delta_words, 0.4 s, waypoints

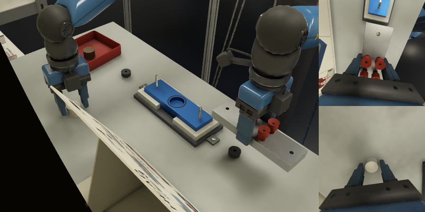R -207 582 647, 1 100 0, 86 0 51, 47. L 193 501 488, 0 100 0, 76 0 65, 56. Base. Camera 608, 1 67 74, 100 -1 0

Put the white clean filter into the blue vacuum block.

R left 1 up 1 away 1 tipaway 0 close 7 L up 2 tipaway 0 close 10 B500500500
